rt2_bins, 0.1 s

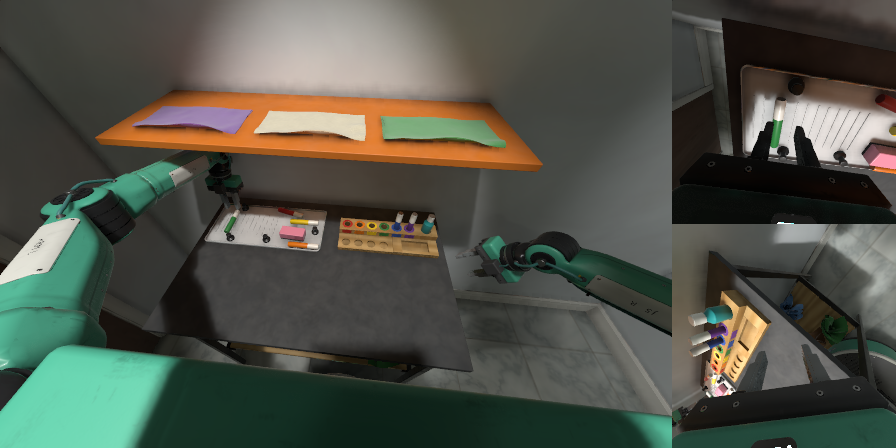R 513 -341 95, 35 35 -87, -62 -61 -50, 50. L 705 461 73, -15 -1 -99, -3 -100 1, 31. Base. Head 6 49. Camera 133 8 668, 65 7 -75, 10 -100 0

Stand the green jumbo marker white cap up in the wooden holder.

0 128 128 128 128 128 128 138 128 129 125 128 128 128 184 128 128 128 128 128
